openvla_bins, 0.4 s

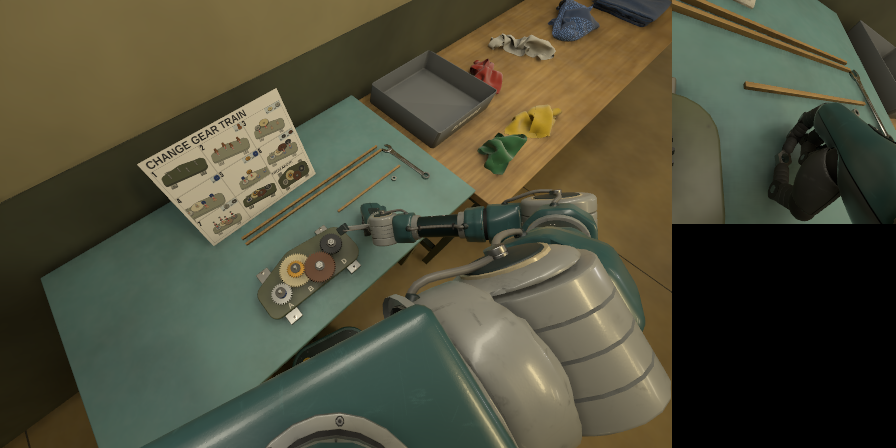R 97 6 853, 0 44 90, -7 -89 44, 5, tips 18 33 106, 18 61 108, 6 44 64, -10 41 57, -21 41 52. Base. Camera 1615, 0 -44 -90

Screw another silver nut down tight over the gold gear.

113 122 90 127 121 114 0 128 128 128 128 128 128 128 128 128 128 129 127 127 129 127 128 128 128
